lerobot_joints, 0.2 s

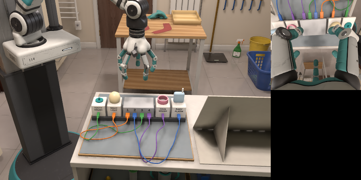R joints -21 30 89 0 61 -148, 603 212 1072, 0 -1 -100, -98 19 0, 115, tips 0 -66 146, 62 -20 147, 38 53 147, -38 53 147, -62 -20 146. Torso joints 732. Base. Camera 1299 -414 1560, -64 56 -53, 67 75 0
{"j1.pos": -21.3, "j2.pos": 29.7, "j3.pos": 89.3, "j4.pos": -0.3, "j5.pos": 61.3, "j6.pos": -147.7, "grip.pos": 73, "thumb_x.pos": 0.0, "thumb_y.pos": -65.6, "thumb_z.pos": 146.3, "index_x.pos": 62.1, "index_y.pos": -20.2, "index_z.pos": 146.7, "middle_x.pos": 38.5, "middle_y.pos": 52.8, "middle_z.pos": 146.8, "ring_x.pos": -38.3, "ring_y.pos": 53.2, "ring_z.pos": 146.5, "little_x.pos": -62.1, "little_y.pos": -20.1, "little_z.pos": 146.4, "t1.pos": 732.5, "forward.pos": 0.0, "left.pos": 0.0, "turn_left.pos": 0.0}

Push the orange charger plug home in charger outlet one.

{"j1.pos": -23.9, "j2.pos": 24.7, "j3.pos": 94.8, "j4.pos": 0.1, "j5.pos": 61.4, "j6.pos": -141.1, "grip.pos": 74, "thumb_x.pos": 0.0, "thumb_y.pos": -67.8, "thumb_z.pos": 146.8, "index_x.pos": 64.8, "index_y.pos": -20.7, "index_z.pos": 146.7, "middle_x.pos": 39.1, "middle_y.pos": 54.3, "middle_z.pos": 146.8, "ring_x.pos": -39.7, "ring_y.pos": 54.2, "ring_z.pos": 146.5, "little_x.pos": -64.8, "little_y.pos": -20.6, "little_z.pos": 146.4, "t1.pos": 732.5, "forward.pos": 0.0, "left.pos": 0.0, "turn_left.pos": 0.0}
